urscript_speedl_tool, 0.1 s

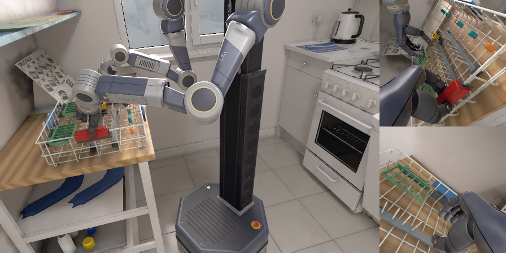R -424 378 874, -16 99 -5, -95 -17 -27, 36, tips 15 21 124, 21 72 125, 4 72 125, -12 73 122, -27 75 110. L -356 390 677, -32 95 -4, 27 5 -96, 13, tips 16 -31 124, 24 -59 126, 9 -60 125, -10 -43 56, -22 -41 51. Base. Camera 1328, -3 50 87, 100 6 0

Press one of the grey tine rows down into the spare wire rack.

speedl(in_tool([0.000, 0.000, 0.000, 0.00, 0.00, 0.00]), a=5) # right
rq_move(158) # right
set_thumb([0.000, 0.000, 0.000]) # right
set_index([0.000, 0.000, 0.000]) # right
set_middle([0.000, 0.000, 0.000]) # right
set_ring([0.000, 0.000, 0.000]) # right
set_little([0.000, 0.000, 0.000]) # right
speedl(in_tool([0.001, 0.000, 0.005, 0.00, 0.00, 0.00]), a=5) # left
rq_move(255) # left
set_thumb([0.000, 0.000, 0.000]) # left
set_index([0.000, 0.000, 0.000]) # left
set_middle([0.000, 0.000, 0.000]) # left
set_ring([0.000, 0.000, 0.000]) # left
set_little([0.000, 0.000, 0.000]) # left
set_base([0.000, 0.000, 0.00])
